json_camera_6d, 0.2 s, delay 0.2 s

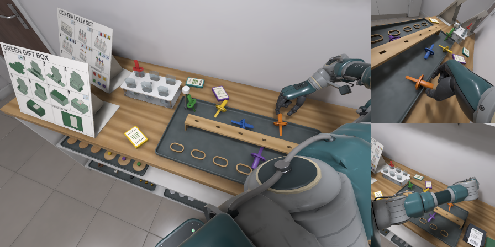R 414 -48 690, -2 73 68, -99 -11 8, 19, tips 15 23 125, 15 71 126, 6 43 74, -10 41 66, -21 39 59. Base. Head -34 54. Camera 1482, 0 -58 -82
{"arm": {"position": [0.414, -0.048, 0.690], "rotation": [-0.130, 0.677, -0.725, -0.991, -0.107, 0.078], "gripper": 0.019, "thumb": [0.015, 0.023, 0.125], "index": [0.015, 0.071, 0.126], "middle": [0.006, 0.043, 0.074], "ring": [-0.010, 0.041, 0.066], "little": [-0.021, 0.039, 0.059]}, "base": [0.000, 0.000, 0.000], "head": [-0.601, 0.950]}

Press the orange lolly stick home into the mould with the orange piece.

{"arm": {"position": [0.414, -0.046, 0.691], "rotation": [-0.130, 0.677, -0.724, -0.991, -0.107, 0.078], "gripper": 0.019, "thumb": [0.015, 0.022, 0.125], "index": [0.015, 0.070, 0.126], "middle": [0.006, 0.043, 0.074], "ring": [-0.010, 0.041, 0.066], "little": [-0.021, 0.039, 0.060]}, "base": [0.000, 0.000, 0.000], "head": [-0.601, 0.950]}
